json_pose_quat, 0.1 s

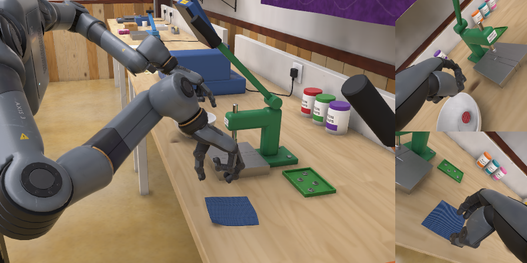R 494 -205 104, -6 0 -100, 99 -14 -6, 43, tips 17 16 124, 26 75 125, 6 76 125, -13 40 67. L 544 186 139, 15 -4 -99, -94 30 -15, 0, tips 35 -77 94, 30 -110 120, 6 -40 65, -13 -37 60. Camera 257 -935 524, 24 89 -38, 97 -26 0
{"right": {"position": [0.494, -0.205, 0.104], "rotation": [0.020, -0.755, -0.655, 0.019], "gripper": 0.043, "thumb": [0.017, 0.016, 0.124], "index": [0.026, 0.075, 0.125], "middle": [0.006, 0.076, 0.125], "ring": [-0.013, 0.040, 0.067]}, "left": {"position": [0.544, 0.186, 0.139], "rotation": [0.047, -0.587, 0.806, -0.059], "gripper": 0.000, "thumb": [0.035, -0.077, 0.094], "index": [0.030, -0.110, 0.120], "middle": [0.006, -0.040, 0.065], "ring": [-0.013, -0.037, 0.060]}}

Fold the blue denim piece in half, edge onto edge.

{"right": {"position": [0.492, -0.204, 0.094], "rotation": [0.021, -0.756, -0.653, 0.021], "gripper": 0.031, "thumb": [0.017, 0.024, 0.124], "index": [0.026, 0.071, 0.125], "middle": [0.006, 0.071, 0.125]}, "left": {"position": [0.531, 0.157, 0.126], "rotation": [0.039, -0.522, 0.850, -0.060], "thumb": [0.035, -0.077, 0.095], "index": [0.029, -0.110, 0.120]}}
